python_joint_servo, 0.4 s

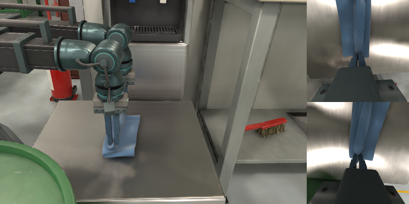R joints 51 48 51 0 -90 -96, 366 -557 478, 0 0 -100, 71 -71 0, 6. L joints -55 179 185 0 -90 -80, 485 -459 478, 0 0 -100, -70 71 0, 5. Torso joints 228. Camera 56 -971 909, 64 57 -52, 68 -74 3
right.servo_j([0.886, 0.048, 0.051, -0.001, -1.573, -1.671])
right.gripper.move(0.006)
left.servo_j([-0.967, 0.179, 0.185, -0.002, -1.569, -1.393])
left.gripper.move(0.005)
torso.move(0.228)

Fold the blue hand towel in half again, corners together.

right.gripper.move(0.004)
